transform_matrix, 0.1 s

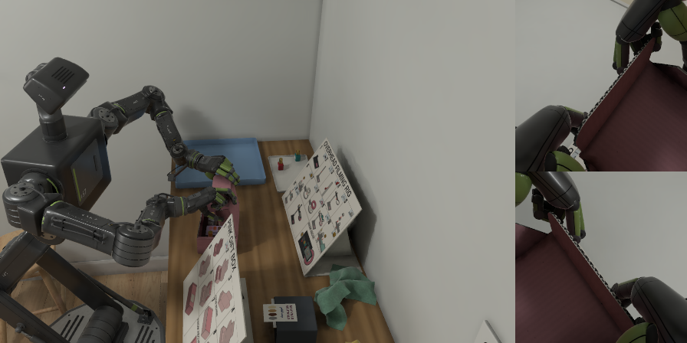R 499 97 163, 76 18 -62, 46 52 72, 53, tips 16 13 124, 23 82 125, 6 80 124, -10 40 65, -21 40 58. L 484 242 161, 79 -8 -61, -51 46 -72, 53, tips 12 -13 124, 23 -83 125, 6 -80 125, -10 -40 64, -21 -39 58. Base. Camera 781 -1108 1142, -13 82 -56, 99 17 3
right matrix: -0.456 0.462 0.761 0.499 0.832 0.525 0.181 0.097 -0.316 0.715 -0.623 0.163; gripper: 0.053; thumb: 0.016 0.013 0.124; index: 0.023 0.082 0.125; middle: 0.006 0.080 0.124; ring: -0.010 0.040 0.065; little: -0.021 0.040 0.058
left matrix: -0.337 -0.511 0.790 0.484 -0.883 0.463 -0.078 0.242 -0.326 -0.724 -0.608 0.161; gripper: 0.053; thumb: 0.012 -0.013 0.124; index: 0.023 -0.083 0.125; middle: 0.006 -0.080 0.125; ring: -0.010 -0.040 0.064; little: -0.021 -0.039 0.058
base: 0.000 0.000 0.000

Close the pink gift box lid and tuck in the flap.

right matrix: -0.457 0.446 0.770 0.493 0.828 0.531 0.184 0.108 -0.327 0.721 -0.611 0.162; gripper: 0.025; thumb: 0.017 0.024 0.123; index: 0.023 0.076 0.125; middle: 0.006 0.076 0.124; ring: -0.010 0.040 0.062; little: -0.021 0.040 0.056
left matrix: -0.342 -0.508 0.790 0.484 -0.881 0.466 -0.082 0.240 -0.327 -0.724 -0.607 0.161; gripper: 0.033; thumb: 0.016 -0.023 0.123; index: 0.024 -0.076 0.125; middle: 0.006 -0.075 0.125; ring: -0.010 -0.040 0.061; little: -0.020 -0.039 0.056
